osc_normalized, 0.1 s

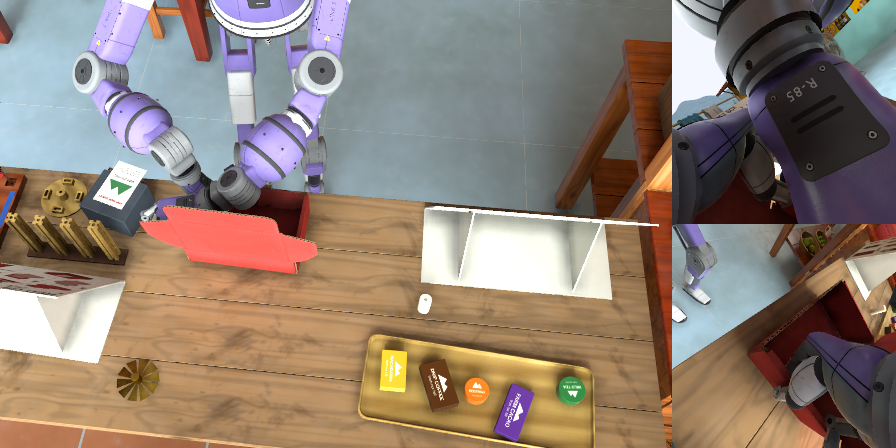R 490 -172 820, 22 -41 -89, 6 91 -41, 0, tips 16 36 123, 17 57 124, 7 45 63, -10 44 56. L 556 -234 873, 16 -43 -89, 2 90 -44, 24, tips 16 -20 106, 16 -74 107, 6 -44 74, -10 -40 66. Base. Camera 1271 104 2142, -48 2 -88, 8 100 -2

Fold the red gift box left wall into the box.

[0.000, 0.000, 0.000, 0.000, 0.000, 0.000, 1.00, 0.000, 0.000, 0.000, 0.000, 0.000, 0.000, 0.000, 0.000, 0.000, 0.000, 0.000, 0.000, 0.006, -0.002, -0.020, 0.000, 0.000, 0.000, 0.43, 0.000, 0.000, 0.000, 0.000, 0.000, 0.000, 0.000, 0.000, 0.000, 0.000, 0.000, 0.000, 0.000, 0.000, 0.000]
